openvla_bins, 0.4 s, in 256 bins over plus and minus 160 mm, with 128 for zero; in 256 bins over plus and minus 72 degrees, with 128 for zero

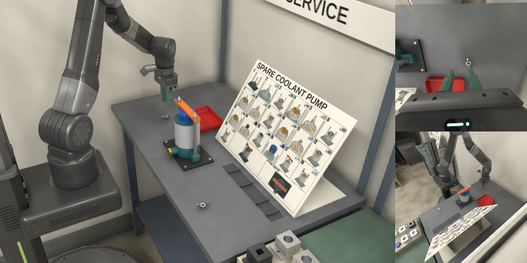R -124 -124 1586, 0 84 54, -52 -46 72, 34. Base. Camera 873, 0 -83 -55

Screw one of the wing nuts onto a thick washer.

122 144 159 128 115 120 79 128 128 128
